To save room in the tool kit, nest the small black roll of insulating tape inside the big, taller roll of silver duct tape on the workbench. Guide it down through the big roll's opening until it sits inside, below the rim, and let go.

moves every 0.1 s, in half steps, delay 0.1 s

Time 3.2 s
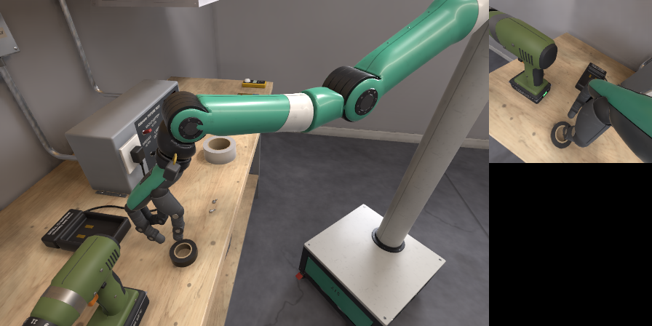C537 R458612334523596483403525505011t521536653i523580655m509554593

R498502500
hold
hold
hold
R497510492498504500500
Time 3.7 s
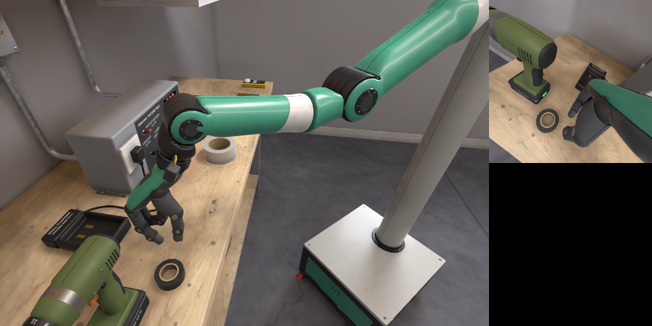C537 R458613334523596483403524505011t521535653i523580655m509555593

R494522484496508500500
R492530481494510501500
R492532479492510501500
R496534484
R499530492498502502500
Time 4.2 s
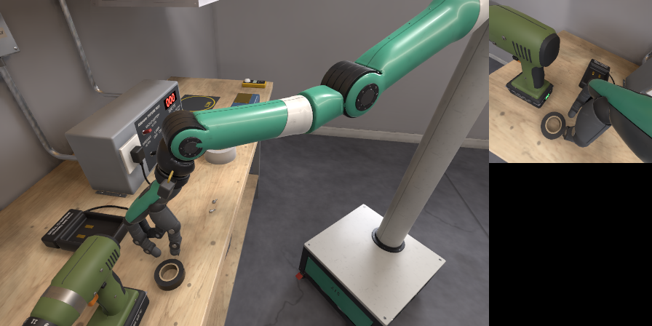C537 R456621330522595477404525511011t521535653i523580655m509555593

R498522498
R500518500
R502514502
R502514502t500502500
hold
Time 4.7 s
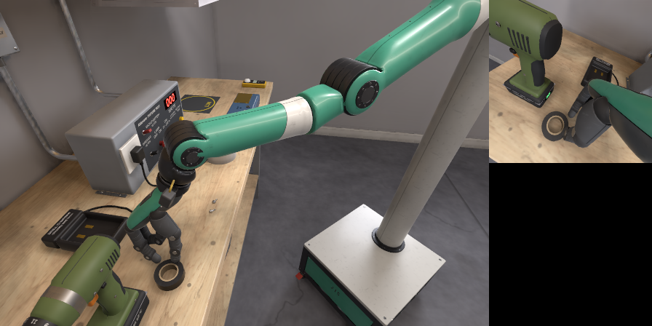C537 R455623329521595476404524511013t522534653i523580655m509555593

R504514500t500503500
hold
Rt500504499
R504512500
R504502498500504500500t500505499
R502490496498508502500
R499474492494516503500
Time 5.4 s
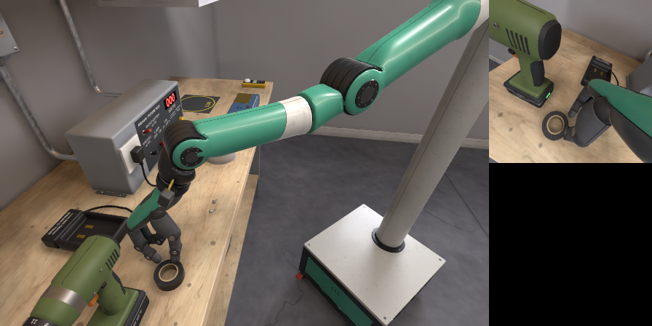C537 R456622329520595475404524514009t522537653i523580655m509555593

R499468488490524503500t500499500
R496484480490526503500
R494506479490524503500t500498500
R494520484494514503500
R499528492498504500500
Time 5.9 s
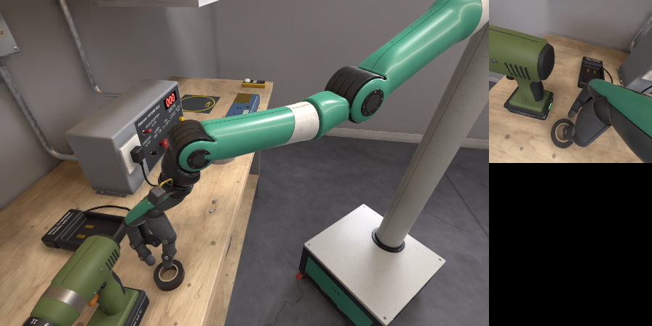C537 R454621324512592464408524531010t522537653i523580655m509555593

R500524496
R500516500
R500510500
R500506500
R500502500
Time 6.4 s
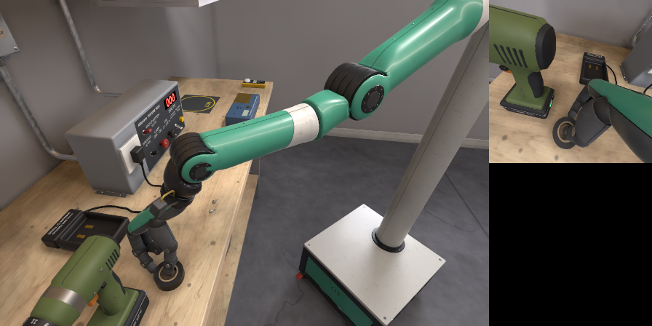C537 R454625324512592463408524531010t522536653i523580654m509554593

Rt500499501
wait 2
Rt500503500i500499501
Rt500506500i500497501
Rt500506500i500496501
Rt500505500i501494500
Rt500505500i501493500
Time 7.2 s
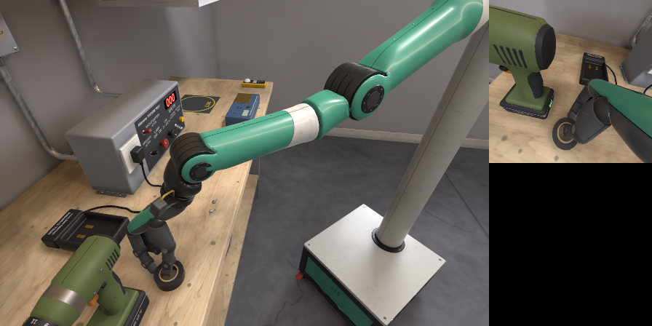C537 R454625324512592464408524531003t522541654i524575656m509554593

Rt500505500i501493500
Rt500503499i501496499
Rt500507497i501493497m500500497
Rt501510496i501491496m500499496
Rt501507498i501494498
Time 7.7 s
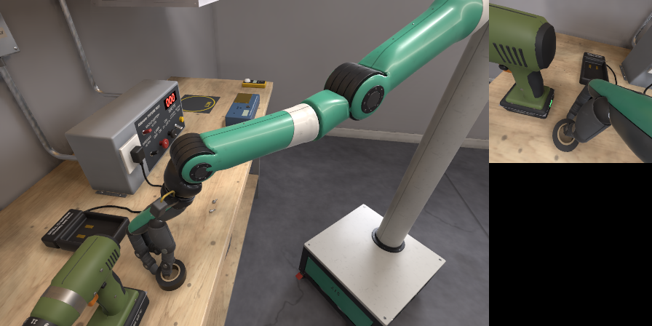C537 R454625324512592464408524531000t521543653i524572655m509554590

R500498500t501504499i500497499m500500496
R502490502m500500496
R507478505m500500496
R509468507m500500497
R511462509i501495498m500501498
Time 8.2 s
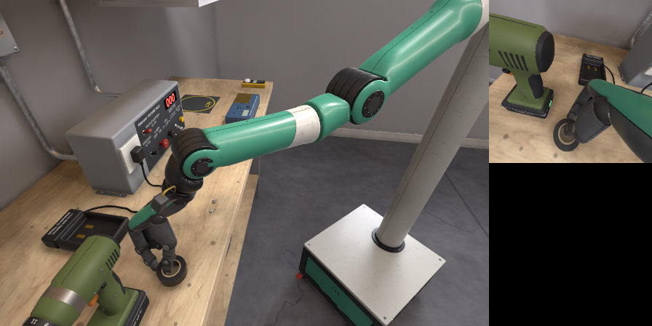C537 R455621325512592463408524531001t521543653i524573655m509554585

R511466507t502505499i501494498m500501498
R509476505t502506498i501493498m500501498
R506486503t502507498m500501497
R502490502t501504499i501496499
Rm500499500
